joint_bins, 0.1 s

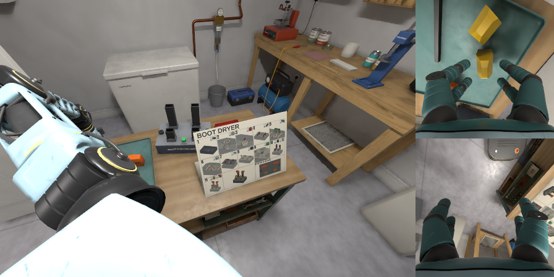R joints -11 131 25 119 -49 79 129, 381 -260 383, 0 0 -100, 0 100 0, 112, tips 19 -66 131, 19 66 131, -19 66 131, -19 -66 131. L joints 27 106 -98 64 -27 45 7, 103 731 88, 0 -1 -100, 19 98 -1, 48, tips 19 32 131, 19 -32 131, -19 -32 131, -19 32 131. Torso joints 775. Base. Head 42 48. Camera 110 54 673, 50 45 -74, 67 -74 0

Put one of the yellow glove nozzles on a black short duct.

128 128 128 128 128 128 128 255 128 128 128 128 128 128 128 128 128 128 128 128 128 123 125 125 131 125 127 110 128 128 128 128 128 128 128 128 128 128 128 128 128 128 128 128 128 128
